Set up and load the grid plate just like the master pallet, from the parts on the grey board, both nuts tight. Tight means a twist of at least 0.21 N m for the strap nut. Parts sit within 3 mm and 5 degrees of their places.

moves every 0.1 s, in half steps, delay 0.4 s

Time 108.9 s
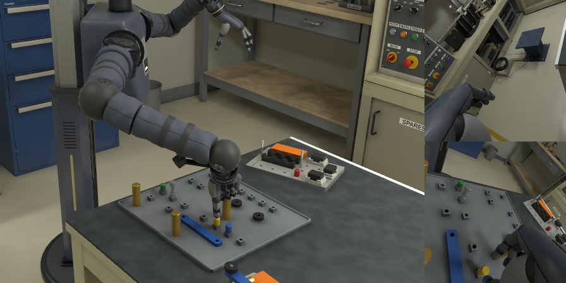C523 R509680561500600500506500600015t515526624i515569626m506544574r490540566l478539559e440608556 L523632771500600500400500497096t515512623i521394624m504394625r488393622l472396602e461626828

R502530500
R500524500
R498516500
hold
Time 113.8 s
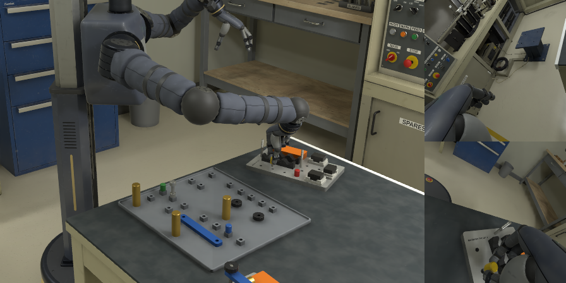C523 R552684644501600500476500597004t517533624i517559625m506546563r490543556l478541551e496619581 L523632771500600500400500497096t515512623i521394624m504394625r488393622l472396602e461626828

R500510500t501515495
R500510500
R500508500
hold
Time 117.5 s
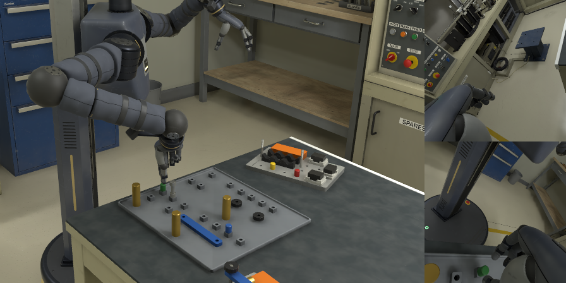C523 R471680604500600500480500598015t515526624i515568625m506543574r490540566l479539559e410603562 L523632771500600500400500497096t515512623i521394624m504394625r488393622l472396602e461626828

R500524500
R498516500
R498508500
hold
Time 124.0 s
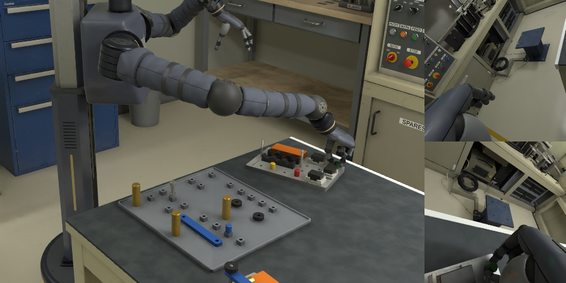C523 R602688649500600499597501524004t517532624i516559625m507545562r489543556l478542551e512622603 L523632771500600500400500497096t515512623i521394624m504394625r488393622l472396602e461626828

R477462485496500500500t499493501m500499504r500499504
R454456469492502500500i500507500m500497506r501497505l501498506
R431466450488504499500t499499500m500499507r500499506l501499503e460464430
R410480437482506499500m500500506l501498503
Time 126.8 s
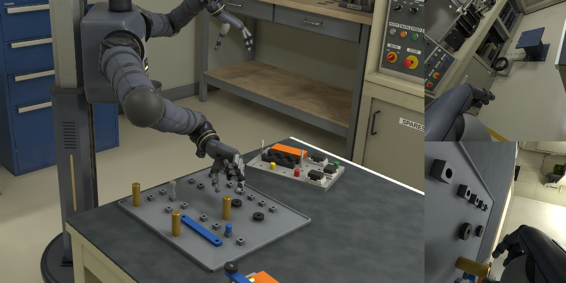C523 R516677582494550413600500493019t515523624i515572626m506543574r490540566l479539559e464614561 L523632771500600500400500497096t515512623i521394624m504394625r488393622l472396602e461626828

R497528476
R499520484
hold
hold
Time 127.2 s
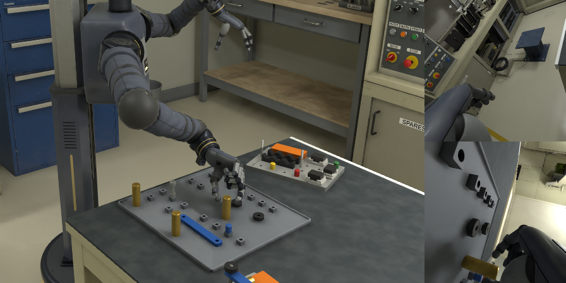C523 R516682577494550413600500493019t515523624i515572626m506543574r490540566l479539559e461615560 L523632771500600500400500497096t515512623i521394624m504394625r488393622l472396602e461626828

hold
R500500500
Rt500504500i500495500
Ri500494500
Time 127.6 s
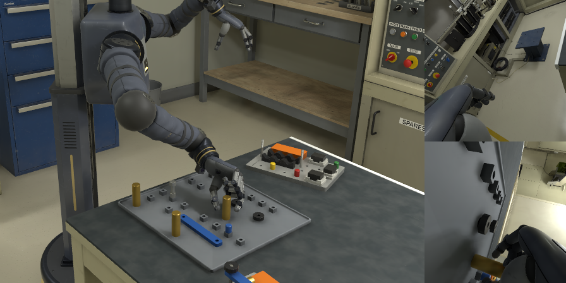C523 R515685574494550414600500493019t515523624i515572626m506543574r490540566l479539559e459615559 L523632771500600500400500497096t515512623i521394624m504394625r488393622l472396602e461626828

Rt500504500i500494500
Rt500504500i500494500
Rt500504500i500494500
Rt500504500i500494500
Rt499499500i500493500
Rt500504499i501494498
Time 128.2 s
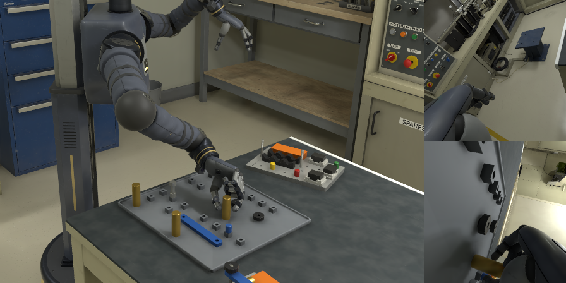C523 R515685574494550414600500493013t515527624i516566626m506543574r490540566l479539559e459615559 L523632771500600500400500497096t515512623i521394624m504394625r488393622l472396602e461626828

Rt501514496i502486495m500500498r500500498l500501498
Rt502523492i503481491m501500497r500500497l501500497
R500496500t502524491i503480491r500500497l501501497
R500484502t502523492i503480492m500500497r500500497l501501498
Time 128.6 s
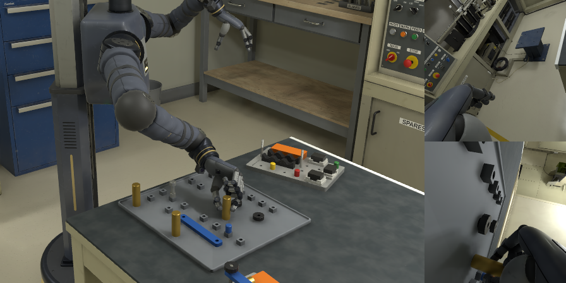C523 R515685574494550414600500493009t515528625i515561627m506543574r490540566l479539559e459615559 L523632771500600500400500497096t515512623i521394624m504394625r488393622l472396602e461626828

R505468510502500498500t501517494i502486494m500500497r500500497l500500498
R514456531510502495500t500511497i502493498m500500497r500500497l500500498
R525452559518504495500t500508498i501496499m500500497r500500497l500500498
R539464584528508492500t500510496i501493497m500500497r500501497l500501498
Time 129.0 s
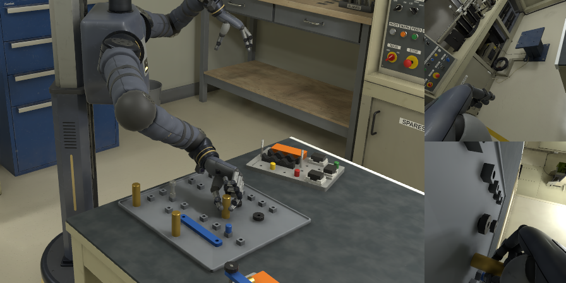C523 R515685574494550413600500493000t516536622i517553623m507543571r490540563l479539556e459615559 L523632771500600500400500497096t515512623i521394624m504394625r488393622l472396602e461626828

R546478600537510488500t500512495i501489495m500500497l500501498
R544488600545512483500t501514494i502488494r500501498l500501498e566498524
R541492590553514483500m500501498r500501498e545494519
R537492578555514483500t501515495i502487495l500501499e520494507
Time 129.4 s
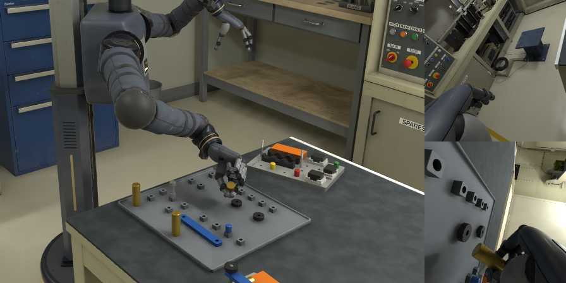C523 R518677581494556417600498492000t516538622i518551623m507544567r490540560l479540554e461614560 L523632771500600500400500497096t515512623i521394624m504394625r488393622l472396602e461626828

R532492568555514481500i502488495r500501499e506500504
R530494564555514481500i502487495r500501499e498502498
R528496563555514481500t502516494i503486494e496502498
R530496564555514481500
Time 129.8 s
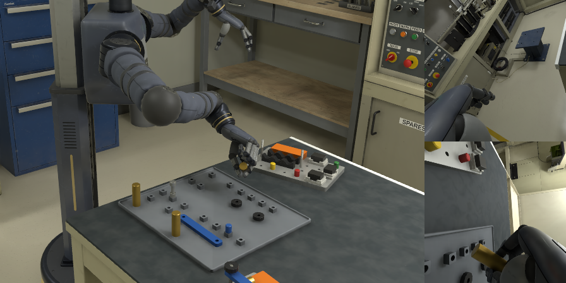C523 R529675606496584446598492479000t516539622i517550622m507545563r490542557l478541551e475614565 L523632771500600500400500497096t515512623i521394624m504394625r488393622l472396602e461626828

R530496568555512481500t502517494
R532498576555512481500
R537498584555514481500
R541500594549512483500e542526528
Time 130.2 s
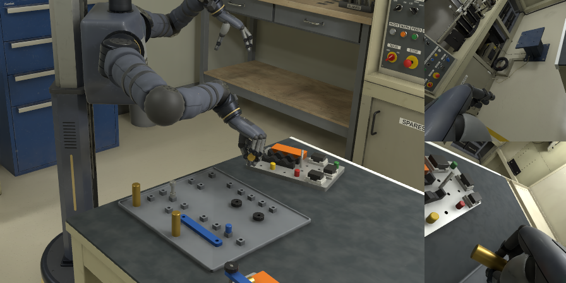C523 R535675620503598480594490467000t516539622i517551623m507545563r490543556l478542551e476614565 L523632771500600500400500497096t515512623i521394624m504394625r488393622l472396602e461626828

R542506598539508488500e556528539
R537514584527506490500e555530543
R528524565518504493500
R514528537510502495500
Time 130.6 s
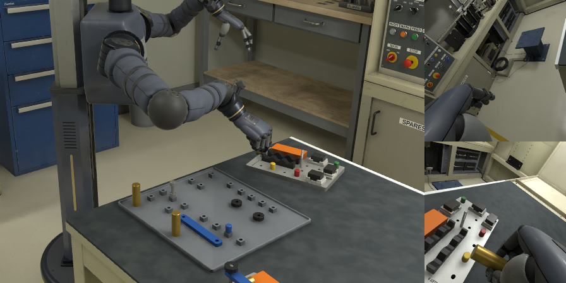C523 R544674641519595525588496452000t516539623i517551623m507545563r490543556l478542551e481619569 L523632771500600500400500497096t515512623i521394624m504394625r488393622l472396602e461626828

R505528514504502498500t503517493i503485494
R500516502
hold
hold
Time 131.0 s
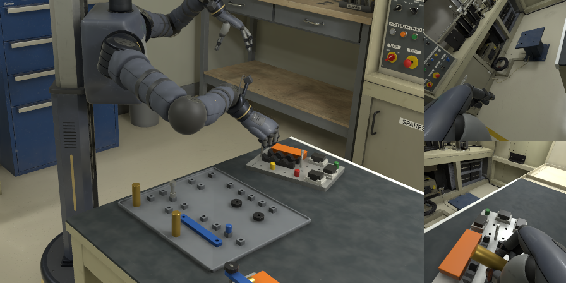C523 R551677658525588541586500448000t516539623i517551623m507545563r490543556l478542551e490624576 L523632771500600500400500497096t515512623i521394624m504394625r488393622l472396602e461626828

hold
hold
R510498495492500504500
R522498493485502511500
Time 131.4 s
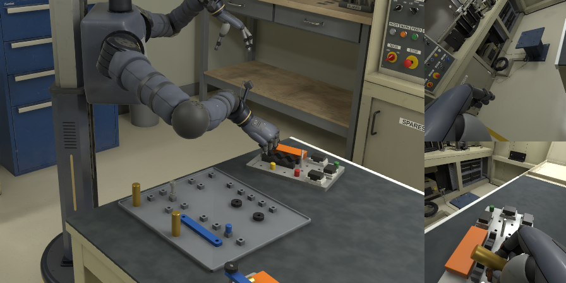C523 R552681660526587542585500448000t516539623i517551624m507545563r490543556l478542551e491627578 L523632771500600500400500497096t515512623i521394624m504394625r488393622l472396602e461626828

R530500492479504517500
R534504492475506517500
R528506492479506515500
R520506493485504513500e528486526
R510502495490502507500
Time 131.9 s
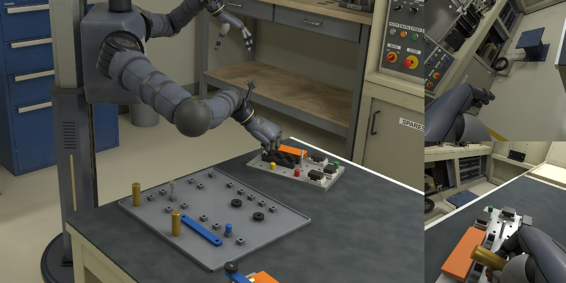C523 R554681659523590537585500447000t516539623i517551624m507545563r490543556l478542551e493626580 L523632771500600500400500497096t515512623i521394624m504394625r488393622l472396602e461626828

hold
hold
R500498500
R500500500
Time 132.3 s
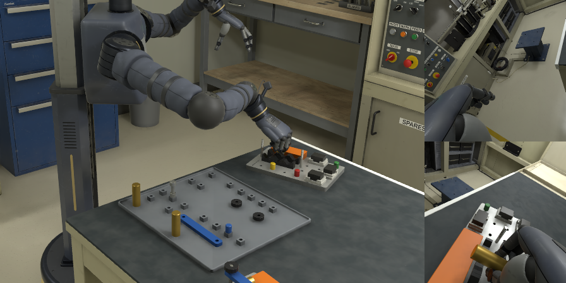C523 R560683657512597521583502444000t516539623i517551624m507545563r490543556l478542551e501623588 L523632771500600500400500497096t515512623i521394624m504394625r488393622l472396602e461626828

R500504500
R500508500
R500510500
R500510500t504518493
R500510500
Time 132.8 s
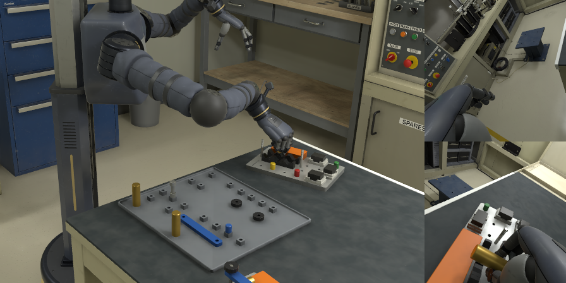C523 R560683657512597520583501444000t516539623i517551624m507545563r490543556l478542551e501623588 L523632771500600500400500497096t515512623i521394624m504394625r488393622l472396602e461626828

R498510500
R498510500
R500508500
R500506500
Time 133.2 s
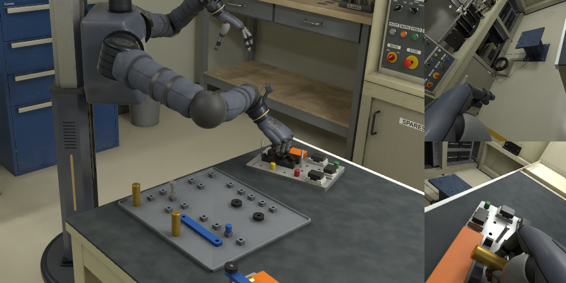C523 R560686657512597520583501444000t516539623i517551624m507545563r490543556l478542551e501625588 L523632771500600500400500497096t515512623i521394624m504394625r488393622l472396602e461626828

R500506500
R500506500
R498502498500498500500
hold
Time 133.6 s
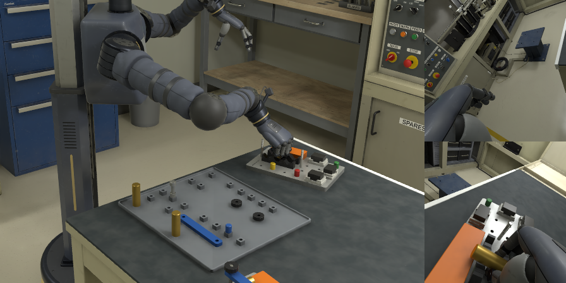C523 R560688657512597520583501444000t517539623i517551624m507545563r490543556l478542551e501626588 L523632771500600500400500497096t515512623i521394624m504394625r488393622l472396602e461626828

hold
hold
R500502500t501509497i501492497
Rt500499500i500499500
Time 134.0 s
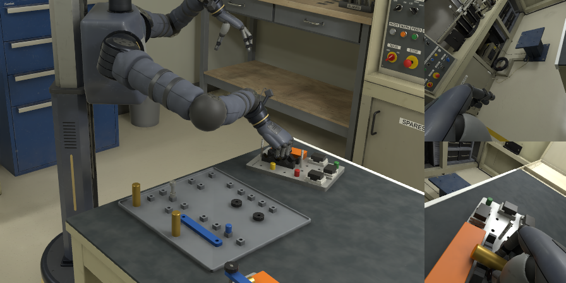C523 R560689657512597520583501444000t517539623i517551624m507545563r490543556l478542551e501626588 L523632771500600500400500497096t515512623i521394624m504394625r488393622l472396602e461626828

Rt500499500i500501500
Rt500498500i500503500
Rt500497500i499504500
Rt500491501i499511501m500500502r500499502l500499501
Rt499483501i498519501m500500504r500497503l501497503
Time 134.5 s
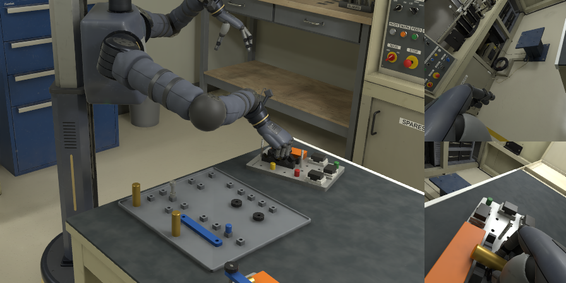C523 R560689657512597520583501444000t517538623i517552624m507545563r490543556l478542551e501626588 L523632771500600500400500497096t515512623i521394624m504394625r488393622l472396602e461626828

Rt498482501i498521501m500500505r500498506l500499504
Rt498484500i499518500m500497506r500499504l500499503
Rt498490500i499513500m500499506l500501504
R500500500t500500501i500504501m500500506r500500505l501499505
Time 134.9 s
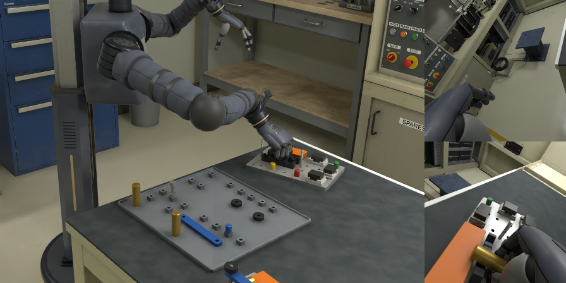C523 R560689657512597520583501444000t517535623i516556624m507545563r490542556l478542551e501626588 L523632771500600500400500497096t515512623i521394624m504394625r488393622l472396602e461626828

R500494502t501512500i501494500m499501505r500500504l501499503
R502488504t502521497i502483498m499500501r500501500l501500499
R504482506t502526494i503478495m500500497r500500497
R504480504t501520494i502482495r500500497l501500497
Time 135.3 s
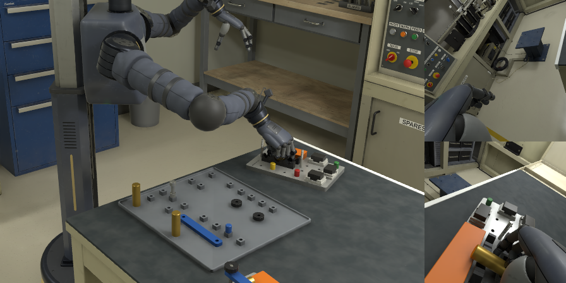C523 R560689657512597520583501444030t515515624i515578624m507543569r490540561l478540556e501626588 L523632771500600500400500497096t515512623i521394624m504394625r488393622l472396602e461626828

R502482502t499488503i498508503m500500502r500500502l500500502
R500486502t499482504i498512504m500500502l500500502
Rt499481504i498512503m500500503l500500502
Rt500493501i499504501m500500502r500500502l500500501
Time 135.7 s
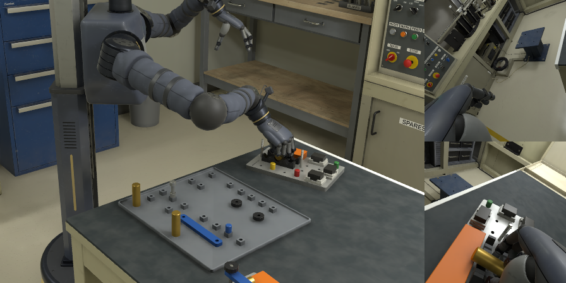C523 R560687657512597520583501444004t516534622i517563623m506543571r490540563l479540557e502625589 L523632771500600500400500497096t515512623i521394624m504394625r488393622l472396602e461626828

Rt500501499i500499499
Rt500504499i500497499
R500500500t500508499i500492499
Rt500505500i500495500
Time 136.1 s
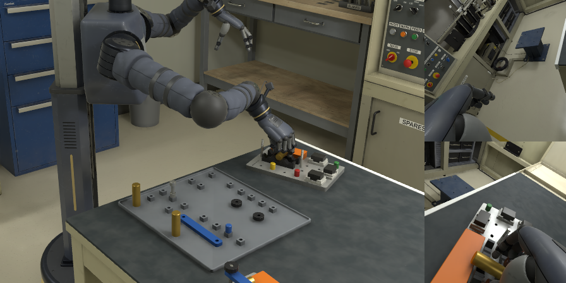C523 R561684658512597520583501444022t515521625i515573626m506543572r490540565l479540558e502624589 L523632771500600500400500497096t515512623i521394624m504394625r488393622l472396602e461626828

Rt500504500i500495500
Rt500503500i500495500
Rt500501500i500495500
Rt500499500i500497500
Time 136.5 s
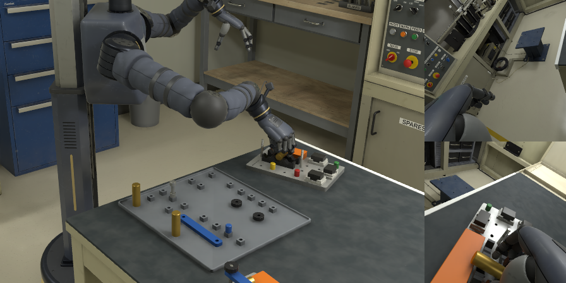C523 R561684658512597520583501444016t515525624i515568625m506543574r491540566l479540559e502625589 L523632771500600500400500497096t515512623i521394624m504394625r488393622l472396602e461626828

Rt501505499i501495499r500500499
Rt501509498i502492497m500500498r500500497l500500498
Ri501492497m500500497
Ri500494498m500500497r500500497l500500498
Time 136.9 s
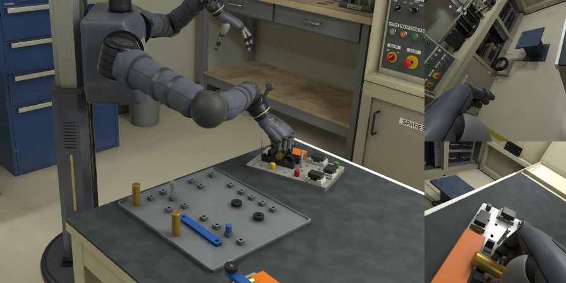C523 R561684658512597520583501444012t515527624i515564626m506543574r491540566l479540559e502625589 L523632771500600500400500497096t515512623i521394624m504394625r488393622l472396602e461626828

R500498498t501509498m500500497l500500498
R498496496t501511497i501493498r499501498
R498494492498500500500i501491498m500501498l500501498
R495494490494500502500t501511497i502490497m500501498r500501498
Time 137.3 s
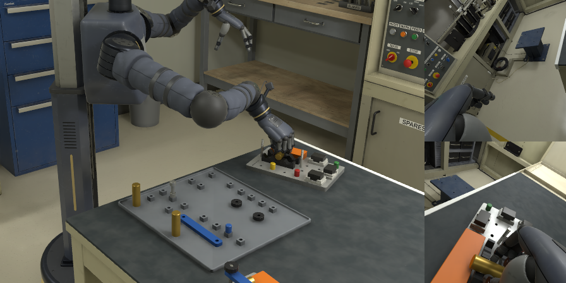C523 R560684658512597520583501444009t515528624i516561624m506543571r491540564l479540557e502625589 L523632771500600500400500497096t515512623i521394624m504394625r488393622l472396602e461626828

R496498492488498507500t501512497i502488496e508486506
R498500500483494511500t501513497i502486496m500500498r500501498l501500499e519486521
R500500502482496509500t501514496i502485495
Rt501516496i503484495m500500498l500500499
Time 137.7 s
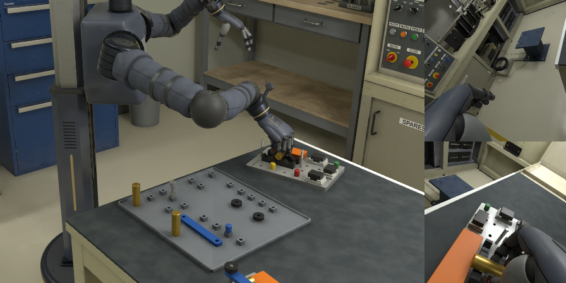C523 R560683656512598519583501444008t515529624i515562625m507544569r490541561l478540555e501624588 L523632771500600500400500497096t515512623i521394624m504394625r488393622l472396602e461626828

Rt501518495i503483494r500500499
Rt501519494i503482493r500500498l500501499
Rt501520494i503480492m500500499l500501499
R502500500
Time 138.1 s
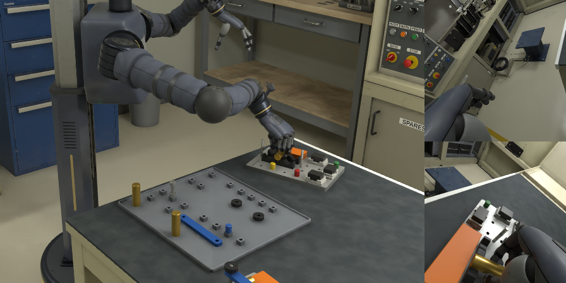C523 R559684656505600508584500446008t515529624i515561625m507544567r490542559l479540554e504622591 L523632771500600500400500497096t515512623i521394624m504394625r488393622l472396602e461626828

R502504502t502522493i504478491m500500498r500501499l500500499
R500506502
R500502502
R500502504
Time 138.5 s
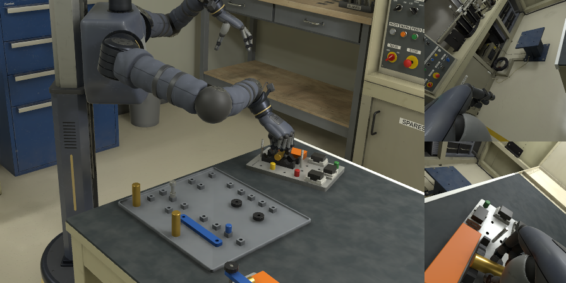C523 R559684656505600508584500446008t515530624i516561625m507544565r490542558l478541553e505622591 L523632771500600500400500497096t515512623i521394624m504394625r488393622l472396602e461626828

hold
hold
hold
Rt500511497i500488496
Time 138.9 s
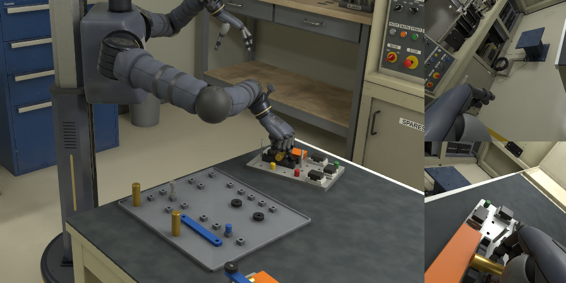C523 R560684656505600508584500446007t516531624i518561626m507544563r490543557l478541552e505622592 L523632771500600500400500497096t515512623i521394624m504394625r488393622l472396602e461626828

R500500502t500499500i500499500
R500498500t500498500i500501500
R500494500t500498500i501502500
R500482500t500497500i501503500
R496470496500498500500t500494500i500508500m500499503r500499502l500500502
R477460477502496500500i498507500m500500506r500498503l501498503
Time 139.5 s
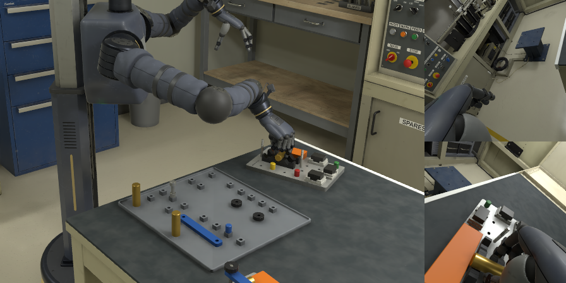C523 R560684656505600508584500446009t516530624i517562626m507544563r490543557l478541552e505623592 L523632771500600500400500497096t515512623i521394624m504394625r488393622l472396602e461626828

R453458453506494500500m500500506r500497504l500499503e452468437
R434470426512488499500t499499500m500500506r500497504l501498503
R424482406518484501500i499501500m500500505l501498503
R424492394524478501500r500500502l501499503
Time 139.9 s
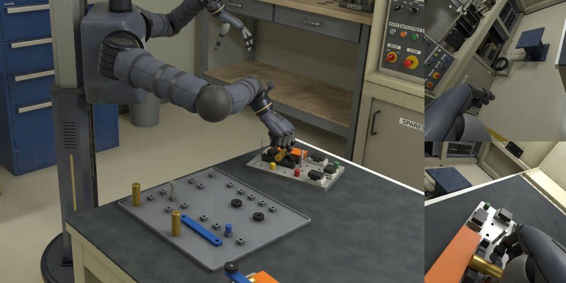C523 R559681656505600508585500447015t516525624i518566626m507544564r490542557l478541552e505621591 L523632771500600500400500497096t515512623i521394624m504394625r488393622l472396602e461626828

R428496394530472500500r500500502
R432494406532470498500
R437494419532470498500r500501501l500500501
R444496429532470498500r500501501
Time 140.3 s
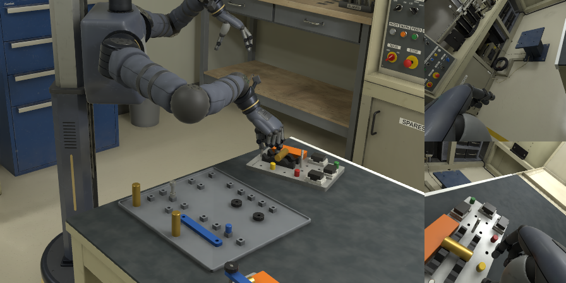C523 R547674641505598517589504454020t515522624i516571626m507544572r490539562l479539557e486616572 L523632771500600500400500497096t515512623i521394624m504394625r488393622l472396602e461626828

R448496439528474498500
R451498447526478499500r500501501l500501501e420488503
R451500451526478499500e434500506
R441498449526474499500e432518510 Le500500500
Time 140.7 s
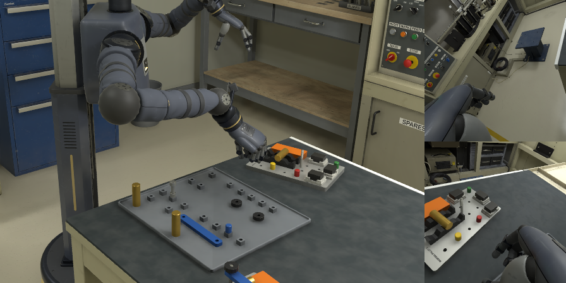C523 R531673621498592539597512477021t515522624i515572626m507544574r490539564l479539558e447610557 L523632771500600500400500497096t515512623i521394624m504394625r488393622l472396602e461626828

R425498446530470498500e433532516
R415496449534470496500
R401496448532470498500
R391496446530470498500
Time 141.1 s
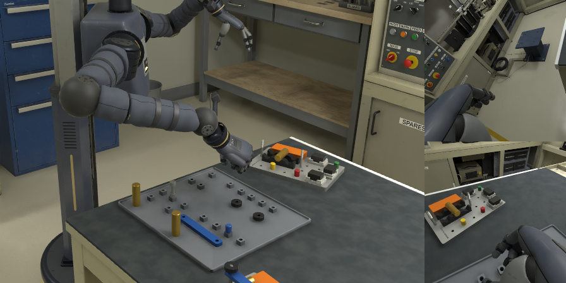C523 R520672609491582557599513497021t515522624i515572626m507544574r490540566l479539560e427607557 L523632771500600500400500497096t515512623i521394624m504394625r488393622l472396602e461626828

R387496444526472499500
R387496444522476501500e459512518
R389498444518480501500
R395500448514484501500
